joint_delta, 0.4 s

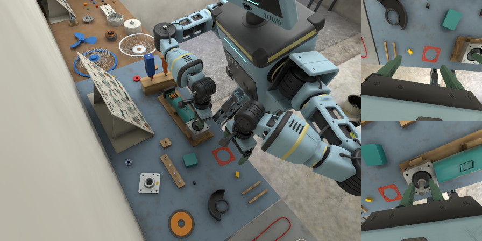R joints 113 -5 -97 98 87 -84 102, 350 111 93, 0 0 -100, 0 -100 0, 36. L joints 124 81 -94 142 -85 92 -118, 313 320 166, 0 0 -100, 0 -100 0, 100. Torso joints 419. Base. Camera 660 586 861, -25 -54 -81, -92 39 3

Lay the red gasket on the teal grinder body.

R541520555521547455474500
